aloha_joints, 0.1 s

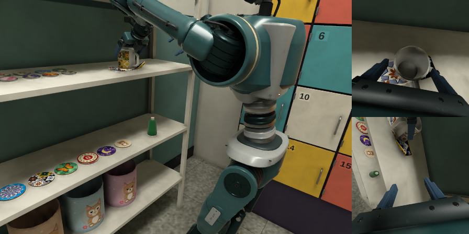R joints 133 59 -123 122 67 -47 -21, 530 -204 1213, 77 23 -60, 62 0 79, 70. L joints 115 14 -114 81 -102 52 64, 640 10 1174, 68 -15 -72, -21 -98 0, 110. Torso joints 479. Camera -219 771 1302, 54 -76 -36, -79 -60 7
[2.015, 0.239, -1.996, 1.408, -1.778, 0.901, 1.123, 1.00, 2.317, 1.036, -2.148, 2.127, 1.163, -0.813, -0.373, 0.64, 0.479]

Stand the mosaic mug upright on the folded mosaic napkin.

[2.118, 0.314, -1.977, 1.551, -1.736, 0.954, 1.144, 1.00, 2.320, 1.035, -2.147, 2.126, 1.170, -0.815, -0.377, 0.64, 0.477]
